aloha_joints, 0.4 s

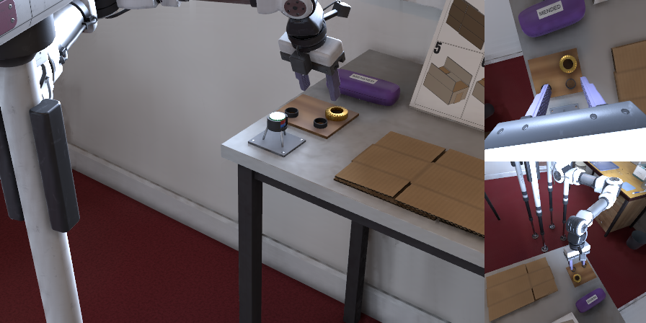R joints -16 98 89 97 101 82 -67, 762 -304 83, 34 -9 -94, -26 -97 0, 58. Torso joints 555. Base. Camera -542 -717 785, 77 34 -54, 40 -92 -1
[-0.283, 1.705, 1.547, 1.686, 1.765, 1.430, -1.163, 0.53, 0.555, 0.000, 0.000, 0.000]

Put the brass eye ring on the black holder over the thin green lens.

[-0.066, 1.658, 1.553, 1.190, 1.546, 1.578, -0.859, 0.53, 0.555, 0.000, 0.000, 0.000]
